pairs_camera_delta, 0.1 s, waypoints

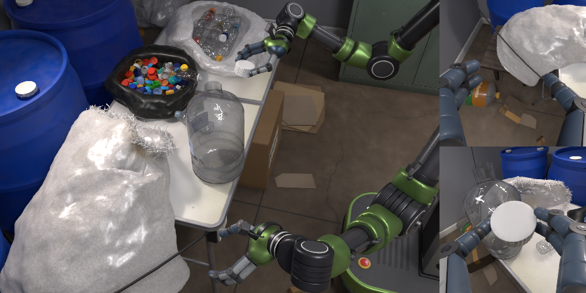R 86 -251 1357, -81 59 -8, -50 -61 61, 54, tips 0 -35 145, 12 36 147, -12 36 147. L 4 237 954, -78 32 53, 15 -73 67, 88, tips 0 53 145, 12 -52 147, -12 -52 147. Camera 1153, -4 -68 -73

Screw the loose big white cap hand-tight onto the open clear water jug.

R: position x=-10 y=+19 z=-56 rotation rx=-0.9 ry=-8.1 rz=-4.4 grip=-14 thumb thumb_x=+0 thumb_y=+9 thumb_z=-1 index index_x=+0 index_y=-8 index_z=-1 middle middle_x=+0 middle_y=-8 middle_z=-1 | L: position x=+0 y=+0 z=+0 rotation rx=+0.0 ry=+0.0 rz=+0.5 grip=-1 thumb thumb_x=+0 thumb_y=+0 thumb_z=+0 index index_x=+0 index_y=+0 index_z=+0 middle middle_x=+0 middle_y=+0 middle_z=+0
